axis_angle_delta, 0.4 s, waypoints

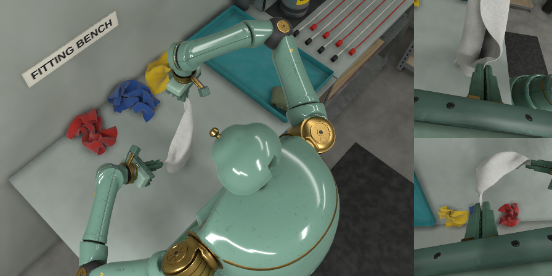R 453 -90 1224, 9 -2 -100, -17 99 -3, 2. L 433 63 1006, -10 -80 -59, -99 13 0, 2. Base. Camera -127 427 2330, 34 -36 -87, -73 -69 1

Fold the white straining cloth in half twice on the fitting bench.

right position: -0.1 -0.5 -0.4; rotation: 0.09 0.06 -0.99 8.0; gripper: 0.0
left position: 0.0 0.7 0.5; rotation: 0.97 -0.12 0.21 2.7; gripper: 0.0
base: 0.0 0.0 0.0
